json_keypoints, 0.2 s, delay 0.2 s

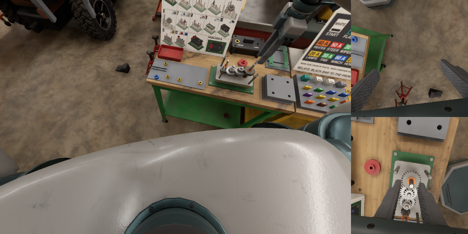R 473 -467 160, 0 0 -100, -91 40 0, 36. L 657 267 294, 0 0 -100, 0 100 0, 128. Head -10 69. Camera 110 -11 554, 35 -6 -93, -17 -98 0
{"right": {"points": [473.4, -467.3, 279.5, 499.0, -478.5, 159.5, 447.8, -455.9, 159.6]}, "left": {"points": [657.5, 266.6, 414.1, 657.2, 340.8, 294.3, 657.3, 192.8, 294.0]}, "head": [-0.176, 1.201]}

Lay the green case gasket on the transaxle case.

{"right": {"points": [475.6, -476.0, 278.8, 518.1, -497.9, 158.8, 432.9, -453.8, 158.9]}, "left": {"points": [657.2, 266.8, 414.2, 657.1, 340.9, 294.3, 657.2, 192.9, 294.1]}}
